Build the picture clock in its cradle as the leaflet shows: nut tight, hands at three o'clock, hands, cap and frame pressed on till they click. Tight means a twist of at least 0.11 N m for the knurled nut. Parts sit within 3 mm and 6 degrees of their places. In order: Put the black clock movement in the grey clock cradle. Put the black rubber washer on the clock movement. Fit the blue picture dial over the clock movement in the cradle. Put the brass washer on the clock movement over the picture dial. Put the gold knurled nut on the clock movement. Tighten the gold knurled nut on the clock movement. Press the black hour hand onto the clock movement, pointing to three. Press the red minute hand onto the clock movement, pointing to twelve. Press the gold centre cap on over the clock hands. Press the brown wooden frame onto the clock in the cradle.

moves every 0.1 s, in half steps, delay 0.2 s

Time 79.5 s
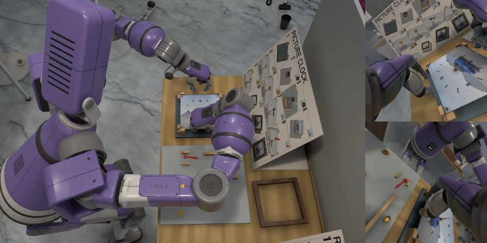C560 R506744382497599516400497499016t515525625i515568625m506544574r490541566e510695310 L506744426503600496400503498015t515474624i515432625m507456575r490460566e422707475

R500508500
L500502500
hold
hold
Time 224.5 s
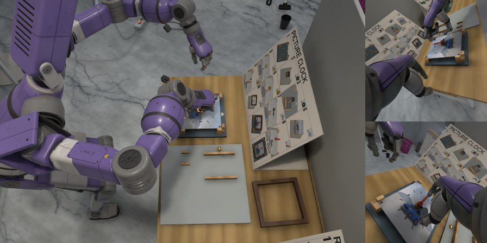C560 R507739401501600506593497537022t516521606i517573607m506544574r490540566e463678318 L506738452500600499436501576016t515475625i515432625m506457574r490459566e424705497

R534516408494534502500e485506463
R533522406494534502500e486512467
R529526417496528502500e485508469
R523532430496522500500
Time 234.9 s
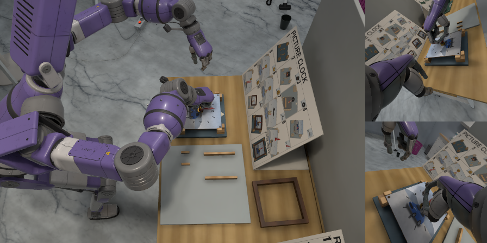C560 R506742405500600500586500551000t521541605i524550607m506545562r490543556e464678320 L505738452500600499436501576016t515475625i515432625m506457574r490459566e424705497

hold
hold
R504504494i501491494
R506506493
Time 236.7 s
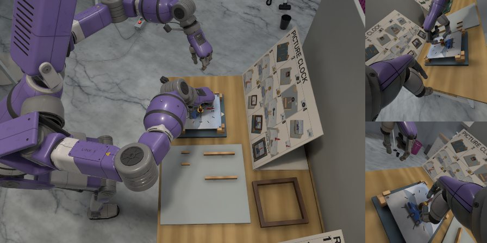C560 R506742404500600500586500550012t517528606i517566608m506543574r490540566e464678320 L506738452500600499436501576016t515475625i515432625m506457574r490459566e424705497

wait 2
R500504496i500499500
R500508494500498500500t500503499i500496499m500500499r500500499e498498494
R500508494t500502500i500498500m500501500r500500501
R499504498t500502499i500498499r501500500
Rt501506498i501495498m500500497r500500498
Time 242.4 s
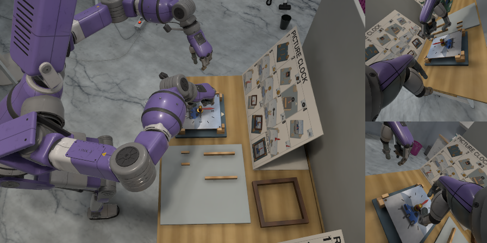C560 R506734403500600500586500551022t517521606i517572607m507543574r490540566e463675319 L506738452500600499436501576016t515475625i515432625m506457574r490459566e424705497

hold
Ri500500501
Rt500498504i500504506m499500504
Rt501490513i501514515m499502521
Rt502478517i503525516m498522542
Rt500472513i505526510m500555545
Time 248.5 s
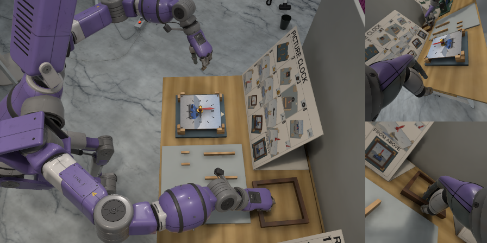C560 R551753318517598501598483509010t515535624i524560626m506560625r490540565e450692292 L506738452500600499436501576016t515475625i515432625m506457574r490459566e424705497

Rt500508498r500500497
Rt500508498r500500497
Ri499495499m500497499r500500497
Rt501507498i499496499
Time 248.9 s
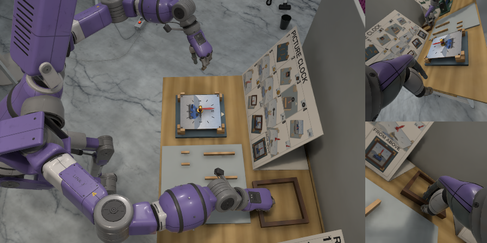C560 R551753318517598501598483509009t515535624i524559625m506560625r490540561e450692292 L506738452500600499436501576016t515475625i515432625m506457574r490459566e424705497

Rr500501498
R500496500t501510497i499494498m500496498
R500490500t501513495i499493497m500494497r500501499
R500482500r500501499
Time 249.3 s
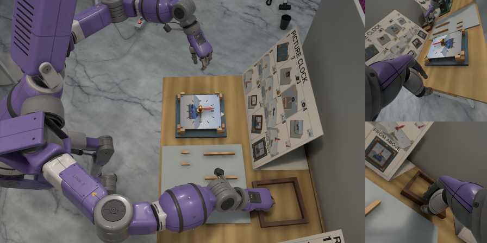C560 R551753318517599501598483509010t515535624i523559626m506560625r490541558e450692292 L506738452500600499436501576016t515475625i515432625m506457574r490459566e424705497

R500472500t501514495i499492497m499493497
R500464500t502516495i499491497m499492497r500501499
R500460500t502519494i498489497m499490496
R500466500t502519493i498489496
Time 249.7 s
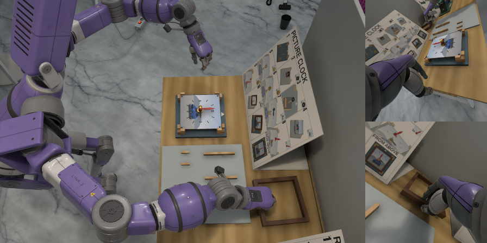C560 R551748318517599501598483509009t515536624i524559625m506560625r490542557e449691291 L506738452500600499436501576016t515475625i515432625m506457574r490459566e424705497

Rt502518493i498489496r500501499e500488500
Rt502516494i498490496m499491496
Rt502515495i499491497m499492496
Rt502514495i499492497
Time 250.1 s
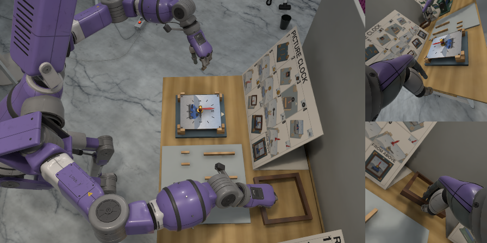C560 R551743318517599501598483509008t515536624i524559625m506560625r490543556e449689291 L506738452500600499436501576016t515475625i515432625m506457574r490459566e424705497

Rm500493497
Rt502513496
hold
hold
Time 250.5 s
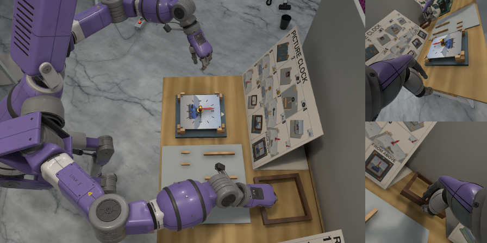C560 R551743318517599501598483509009t515536624i524559625m506560625r490543556e449688291 L506738452500600499436501576016t515475625i515432625m506457574r490459566e424705497

R488480498502496499500
R471464497502490499500
R442460496500488500500
R416468496500488500500
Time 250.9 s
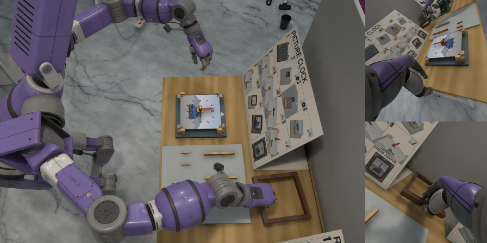C560 R549740318517598502598482511009t515536624i524559625m506560625r490543556e448688290 L506739452500600499436501576016t515475625i515432625m506457574r490459566e424705497

R402474497500488500500
R395480498501488502500
R396484499501490502500
R397486501501490502500
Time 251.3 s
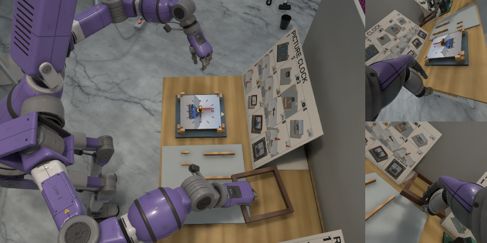C560 R531734317518598503596482520009t515535624i524559625m506560625r490543556e435688279 L506738452500600499436501576016t515475625i515432625m506457574r490459566e424705497

R398484516501488502500
R405484532501486502500i498493498
R429488542500480500500
R454492545500474500500
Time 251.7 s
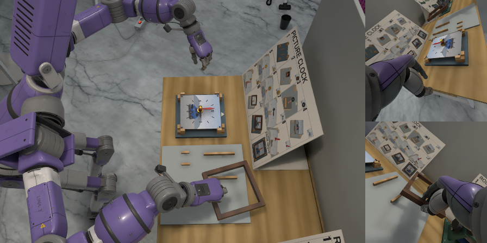C560 R509730320517598505594482528009t515535624i524559625m506560625r490543556e418693270 L505738452500600499436501576016t515475625i515432625m506457574r490459566e424705497

R472494548502470499500t502513496
R481496549502466499500
R489496552502464499500
R495496556502466499500
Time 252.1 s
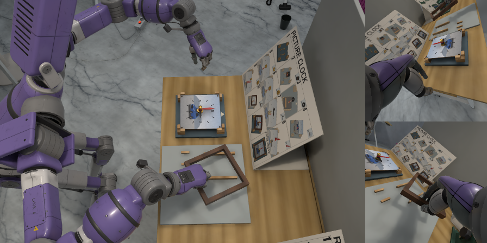C560 R500729330517598508587481546009t515536624i524559626m506560625r490543556e412694268 L506738452500600499436501576016t515475625i515432625m506457574r490459566e424705497

R502498562502464499500t502512497
R507500564504466498500
R510500567504466498500
R512498571502466499500t501511496i499493497m500494497e555478529
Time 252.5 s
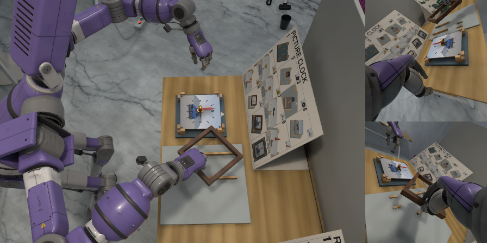C560 R499728342515598513572480567009t515536624i524559626m506559625r490543556e418692270 L506738452500600499436501576016t515475625i515432625m506457574r490459566e424705497

R513498573502466499500t501510497i499494498e559476534
R513498573503464497500t501509497m500495497e557484535
R512500566504466498500t501510497m499494497e554490536
R513500564504466498500
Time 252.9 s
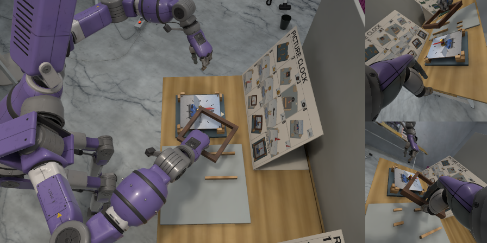C560 R502728358511598518552479582009t515535625i524559625m507559625r490543556e431688276 L506739452500600500436500576016t515475625i515432625m506457574r490459566e424705497

R513500557504466498500t501511497i499493498
R509502553502466499500t501511496
R507502549504466498500
R507504545504468498500
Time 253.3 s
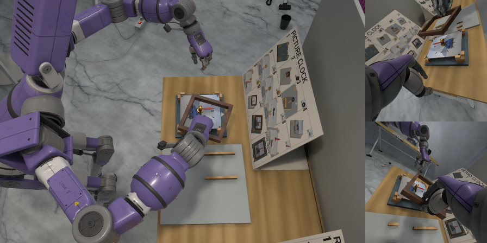C560 R504728371507597522529477593009t515535625i524559626m506559625r490543556e442687285 L506738452500600500436501576016t515475625i515432625m506457574r490459566e424705497

R506504536502476499500
R505506534502484499500t502513496i499492497m500493497
R507510538502488499500t502514496
R507516538500490500500i498492497m500492497
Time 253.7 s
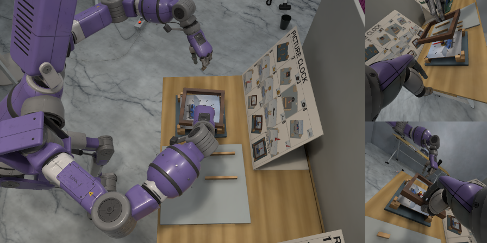C560 R505729380502597525509475596009t515535624i524559626m506559625r490543556e451689293 L506738452500600500436501576016t515475625i515432625m506457574r490459566e424705497

R504522526500490500500e520504527
R503524512500490500500
R502516504502494499500
Rt501512496i499493498m499494497
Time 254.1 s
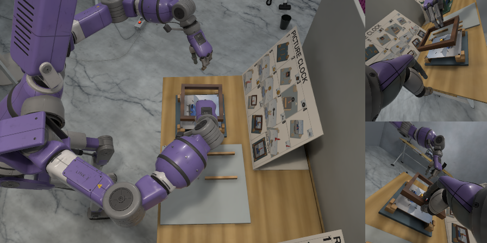C560 R506733387500597525501475597009t515535624i524559626m506559625r490543556e456691300 L506738452500600499436501576016t515475625i515432625m506457574r490459566e424705497

hold
hold
Rt501511497m500494497
Ri499493498
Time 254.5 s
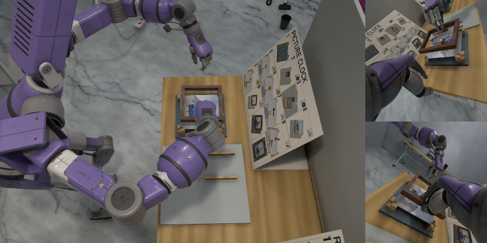C560 R506734387500597526500474597009t515535624i524559626m506559625r490543556e457692301 L506738452500600499436501576016t515475625i515432625m506457574r490459566e424705497

hold
Rt501511497i499494498
hold
Rt501510497m500495497
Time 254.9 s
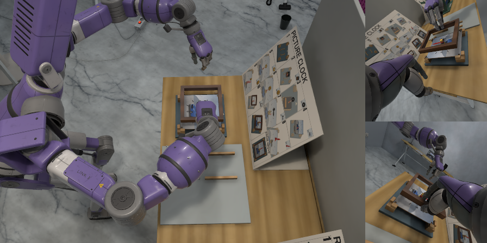C560 R506734387500597526500474597009t515535625i524559626m506559625r490543556e457692301 L506738452500600499436501576016t515475625i515432625m506457574r490459566e424705497

Rt501509497i499495498
R497506499
R497510497500498500500
R496514495t501511497i499493498m499494498
R496514495t501513496i499492497m499493497
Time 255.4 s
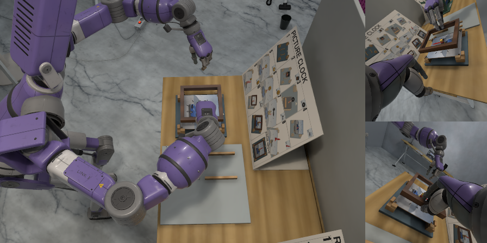C560 R506735387500597526500474597009t515535624i524559626m506559625r490543556e457692301 L506738452500600499436501576016t515475625i515432625m506457574r490459566e424705497

R497516497t502514496
R500518500
R500522500t502513496i498493498
R500522500
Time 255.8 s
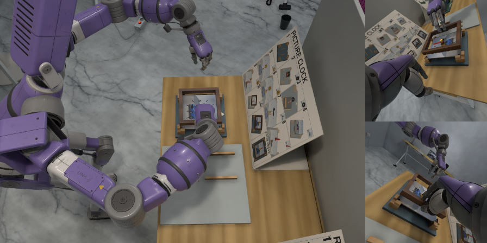C560 R505738386500597525499475597009t515535624i524558625m506559625r490543556e456694300 L506738452500600499436501576016t515475625i515432625m506457574r490459566e424705497

hold
R500504500t501512496
R500500500t501511496i499493497
Rt501511497m500494497
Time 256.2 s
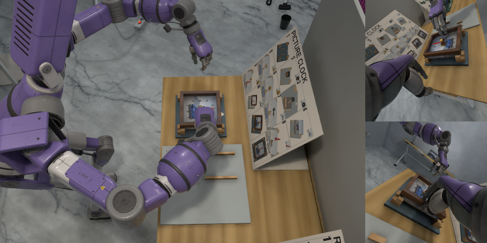C560 R505742386500597525499475597009t515535624i524559626m506559625r490543556e456696300 L506738452500600499436501576016t515475625i515432625m506457574r490459566e424705497

hold
Rt502513496m500493497
Rt502514496i499493498
hold
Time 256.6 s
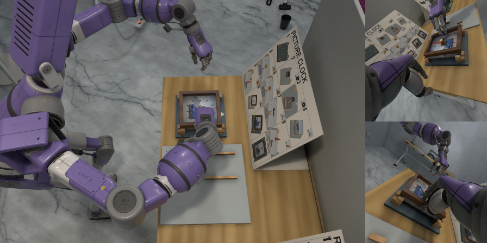C560 R505742386500597525499475597009t515535624i524559625m506559625r490543556e456696300 L506738452500600499436501576016t515475625i515432625m506457574r490459566e424705497

Rt501513496
hold
Rt501511497
Rt501510497m500494497
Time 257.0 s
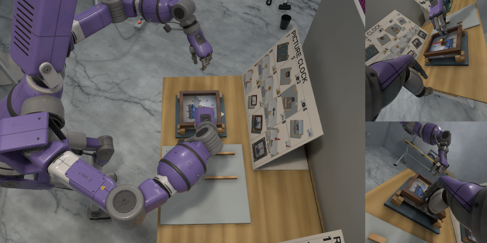C560 R505742386500597525499475597009t515536625i524559626m506559625r490543556e456696300 L506738452500600499436501576016t515475625i515432625m506457574r490459566e424705497

R500500500499500498500i499494498
Rt501510497
R500498500497502499500
hold
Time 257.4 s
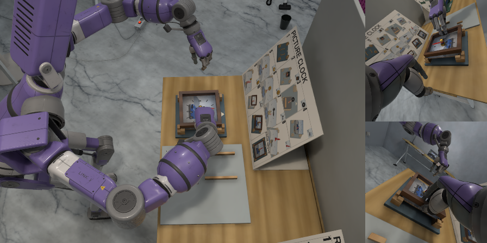C560 R505742386500597525499475597009t515535625i524559626m506559625r490543556e456696300 L506738452500600499436501576016t515475625i515432625m506457574r490459566e424705497

R501500502499502498500t501509497
hold
hold
Rt501511497
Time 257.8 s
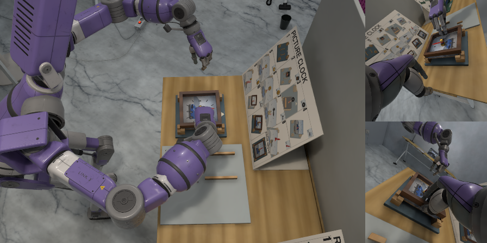C560 R506742387501597524500476597009t515535625i524559626m506559625r490543556e456695300 L506738452500600499436501576016t515475625i515432625m506457574r490459566e424705497

Rt502512497i498493498
Rt502513496m499493497
Rt502512496
Rm500494497
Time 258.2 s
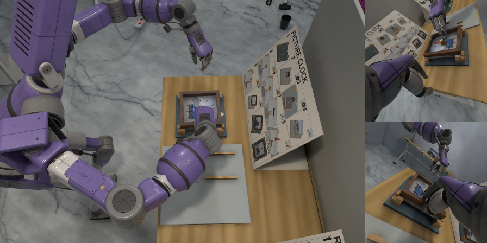C560 R506742387502597524500476597009t515535625i524559626m506559625r490543556e456695300 L506738452500600499436501576016t515475625i515432625m506457574r490459566e424705497

Rt501511497i499493497
hold
hold
R500498500501498502500
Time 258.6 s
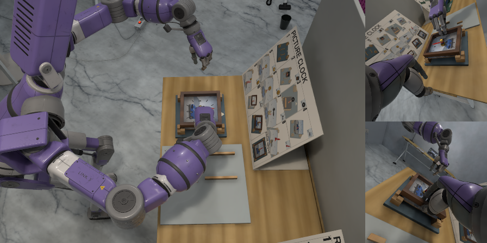C560 R506742387502597524500476597009t515535625i524559626m506559625r490543556e456695300 L506738452500600499436501576016t515475625i515432625m506457574r490459566e424705497

hold
R500498500501498502500
R500500500501498502500
R500500500501498502500
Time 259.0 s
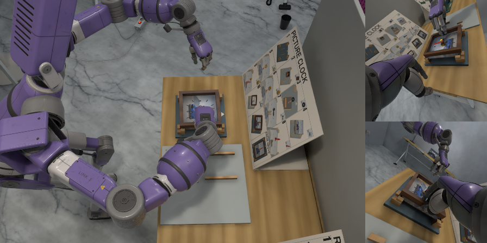C560 R506742387500597524499476597009t515535625i524558625m507559625r490543556e457695300 L506738452500600499436501576016t515475625i515432625m506457574r490459566e424705497

hold
hold
hold
hold
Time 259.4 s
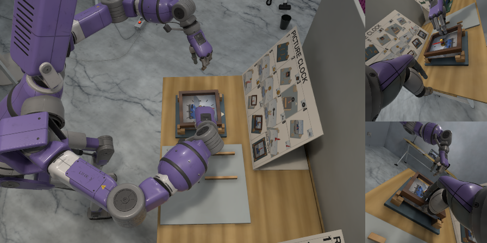C560 R506742387499597524498476597009t515535625i524558625m507559625r490543556e457696301 L506738452500600499436501576016t515475625i515432625m506457574r490459566e424705497

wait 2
R499500498498502501500 L499484492500496500500t500494500i500506500
R499500498496502502500 L499468483500494500500t500489500i501511500
R501498497496502500500 L500470470500486500500t500491498i501508498m500500499r500500499
R501500497497502499500 L500482459500476500500t500499500i500502500m501500500r500501500
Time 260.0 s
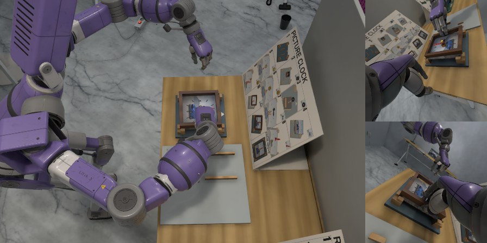C560 R505742386499597523499477597009t515535625i524558625m507559625r490543556e457695301 L505736451500600499434501575012t515472625i515434626m506457574r490459566e424704497

R500506500 L499488451500470500500t500497500i500502500m501500500
R500512500500502500500 L500492448500468500500t501492498i501508498m500500499r500500499e511484491
R500510500 L501496444500466500500t500499500i500501500m499500500r499500500
L501494439500466500500t500498499i500502499
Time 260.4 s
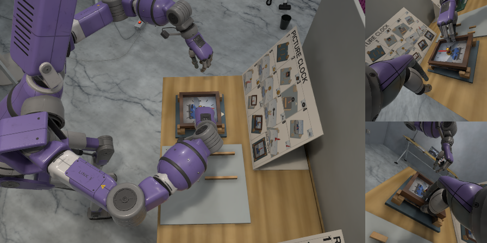C560 R506743386499598521500479598009t515535625i524558625m507559625r490543556e457695301 L505732442500600500422500562002t515466624i516441625m507456574r490460566e426702496

L501498444500466500500t501490497i502509497m500500498r500500499
L500500446500466500500t500501500i500499500m501500500r500500501
L500506452500472500500t501494498i501505498m500500498r500500499
L501514454500476500500t499504502i498495502m500500501r500500501
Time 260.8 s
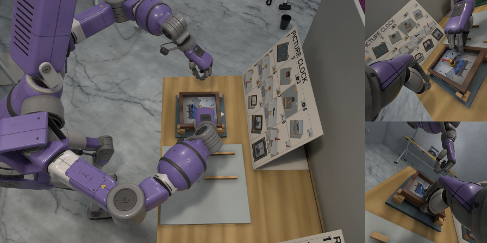C560 R506744386500598521501479598009t515535625i524558625m507559625r490543556e457695301 L506732430500600500409500541000t516459622i517448623m506456573r490460565e430699492

L502524469500484500500t500499500i500501500
Rt502512496i499495498 L502528484500492500500t501493498i501506498m500500498r500499498e507506491
L500520496500496500500t500503501i500498501m500500501r500500501
Li499496502r500500501
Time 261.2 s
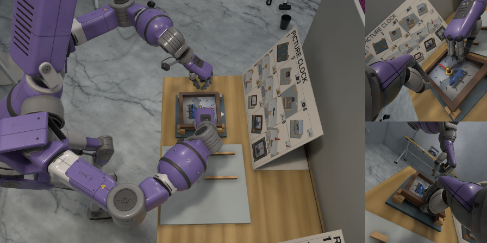C560 R506744386500598521501479598009t515535625i524558625m507559625r490543556e457695301 L506735422500600500404500526000t515461623i516446624m506456573r490460566e435700486

hold
Rt502514496i499493498m499492497
Rm499492496
Rt503514495
hold
Rt503513496i499494498m500493497
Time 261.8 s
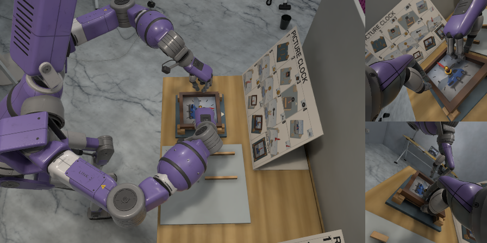C560 R506744386500598521500479598009t515535624i524558625m506559625r490543556e457695301 L506737422500600500403500525000t515464624i516443626m506456574r490460566e435700486

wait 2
R500494500 L500486500
R499488498 L498476501
R499484498 L498482501
R500484500
L500498500
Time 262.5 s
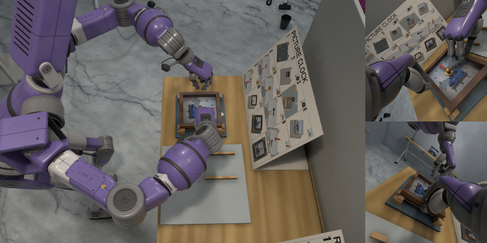C560 R506742386500598521500479598009t516535625i524559625m507559625r490543556e457695301 L506734422500600500403500525000t515464624i516443626m506456574r490460566e435699486

Rt501512496
hold
hold
hold
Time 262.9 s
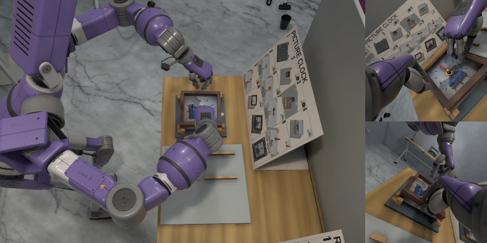C560 R506741386500598521501479598009t516535625i524559625m507559625r490543556e457694301 L506733422500600500403500525000t515464624i516443626m506456574r490460566e435699486

hold
hold
R500500500499498498500
R501500502501496497500
R502498504501496497500
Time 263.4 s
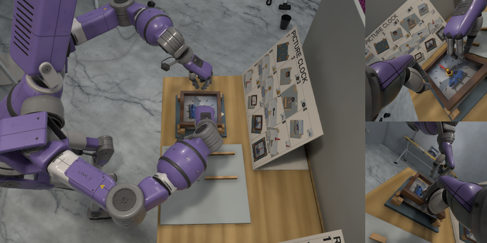C560 R506741386500598521500479598009t516535624i524559625m507559625r490543556e457694301 L506733422500600500403500525000t515464624i516443626m506456574r490460566e435699486

R502500504501496497500e501496502
R501504502e501492502
R500508500499500498500e500498500
hold
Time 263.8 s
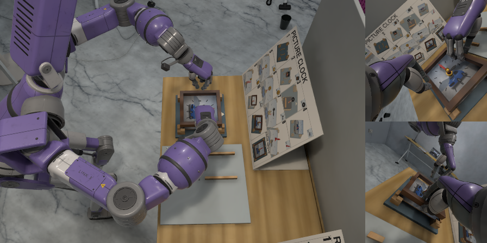C560 R506741387501598522497478598009t516535624i524559625m507559625r490543556e457694301 L506733422500600500403500525000t515464624i516443626m506456574r490460566e435699486

hold
hold
hold
hold
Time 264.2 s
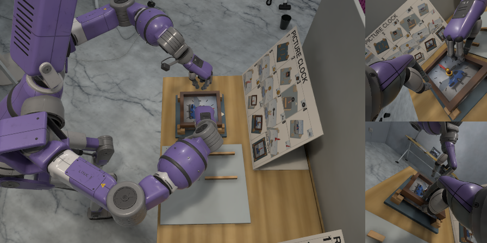C560 R506742387502598521497479598009t516535624i524559625m507559625r490543556e457694301 L506733422500600500403500525000t515464624i516443626m506456574r490460566e435699486

hold
hold
R498502501
R498504501
R498510501
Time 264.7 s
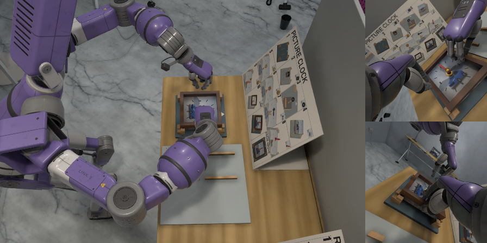C560 R506742387502598521497479598009t516535624i524559625m507559625r490543556e457694301 L506733422500600500403500525000t515464624i516443626m506456574r490460566e435699486

R500512500
R500508500
hold
hold
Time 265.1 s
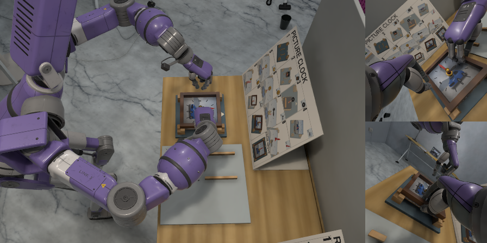C560 R506744387502598521497479598009t516535624i524559625m507559625r490543556e457695301 L506733422500600500403500525000t515464624i516443626m506456574r490460566e435699486

Rt500512496
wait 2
R500502500 L499516498
L498530496
L499532498
R500502500 L500528500
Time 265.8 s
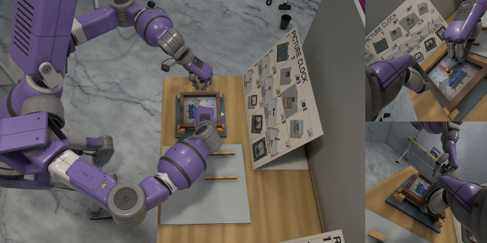C560 R506744387502598521497479598009t516535624i524559625m507559625r490543556e457695301 L506736422500600500403500525000t515464624i516443626m506456574r490460566e435699486

R500504500 L500520500
R500508500 L499514498
R500510500 L497514499
R500510500t500513496 L498514501
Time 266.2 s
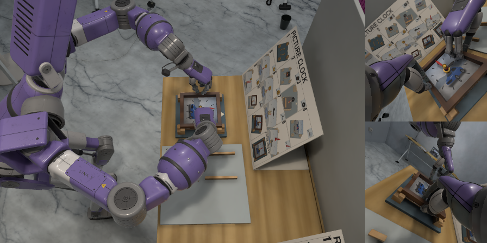C560 R506745387502598521497479598009t516535624i524559625m507559625r490543556e457695301 L506740421500600500403500525000t515464624i516443626m506456574r490460566e435702486

R500510500
Rt501514496m499493497
R500506500i498493498 L499508498
R500502500 L497502499i500499500
R500498500 L497498499
R500496500 L500492500
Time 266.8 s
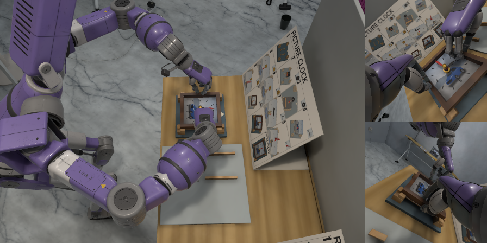C560 R506745387502598521497479598009t515535624i524559625m506559625r490543556e457695301 L506740421501600500403501525000t515464624i516443626m506456574r490460566e435703486

L502486499
Rt501512496i499493498m500494497 L500484500
R500500500i499494498 L500488500
R500504500t500511497 L500490500
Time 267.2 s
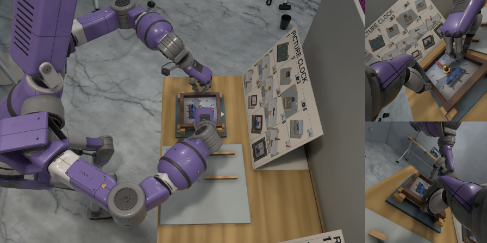C560 R506744387502598521497479598009t515535625i524559626m506559625r490543556e457695301 L506739421500600500403500525000t515464624i516442626m506456574r490460566e435702486

hold
Rt500510497
hold
hold
